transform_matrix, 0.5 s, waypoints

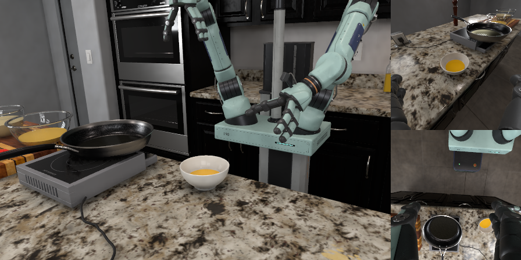R 502 -176 1348, 0 0 -100, 0 100 0, 152, tips 0 -92 177, 15 90 178, -15 90 178. L 678 234 1088, 62 -56 -55, -67 -74 0, 152, tips 0 119 156, 15 -118 160, -15 -118 160. Camera 1535 627 1371, -77 -57 -30, -59 81 -4
right matrix: -1.000 -0.001 0.000 0.502 -0.001 1.000 0.000 -0.176 0.000 0.000 -1.000 1.348; gripper: 0.152; thumb: 0.000 -0.092 0.177; index: 0.015 0.090 0.178; middle: -0.015 0.090 0.178
left matrix: 0.410 -0.668 0.621 0.678 -0.363 -0.744 -0.560 0.234 0.837 0.004 -0.548 1.088; gripper: 0.152; thumb: 0.000 0.119 0.156; index: 0.015 -0.118 0.160; middle: -0.015 -0.118 0.160

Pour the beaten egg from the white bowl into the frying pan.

right matrix: -1.000 -0.001 0.001 0.502 -0.001 1.000 0.001 -0.175 -0.001 0.001 -1.000 1.349
left matrix: 0.426 -0.673 0.604 0.702 -0.386 -0.740 -0.552 0.213 0.818 0.002 -0.575 1.068; thumb: 0.000 0.115 0.159; index: 0.015 -0.115 0.162; middle: -0.015 -0.115 0.162
